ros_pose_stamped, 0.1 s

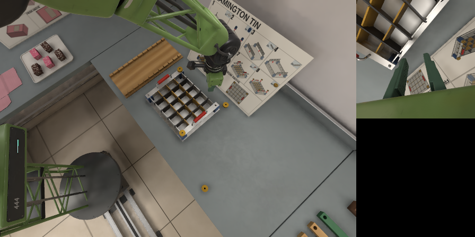R 969 157 943, 0 0 -100, 22 98 0, 34. Base. Camera 781 -144 1556, 3 32 -95, 95 -30 -7
pose: {position: {x: 0.9686, y: 0.1572, z: 0.9434}, orientation: {x: 0.110, y: 0.994, z: -0.001, w: 0.001}}
gripper: {position: 0.0343}
base: {forward: 0.0000, left: 0.0000, turn_left: 0.000}

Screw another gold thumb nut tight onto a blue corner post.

pose: {position: {x: 0.9870, y: 0.1310, z: 0.9419}, orientation: {x: 0.030, y: 1.000, z: -0.001, w: 0.001}}
